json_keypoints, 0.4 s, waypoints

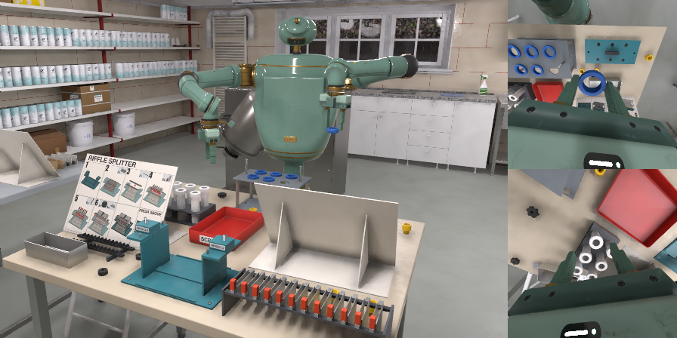R 502 -259 245, -1 0 -100, 85 53 0, 62. L 388 200 373, 0 0 -100, 42 91 0, 48. Base. Camera 2051 271 663, -94 -22 -27, -23 97 1
{"right": {"points": [502.9, -259.3, 365.0, 467.7, -280.5, 245.1, 537.0, -236.8, 245.0]}, "left": {"points": [387.4, 200.5, 492.9, 401.9, 230.9, 372.8, 373.4, 169.5, 372.9]}, "base": [0.0, 0.0, 0.000]}

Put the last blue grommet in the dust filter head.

{"right": {"points": [520.5, -280.9, 307.0, 485.9, -302.8, 187.0, 555.2, -259.0, 187.0]}, "left": {"points": [387.4, 200.5, 492.8, 400.7, 228.6, 372.8, 374.3, 171.6, 372.9]}}
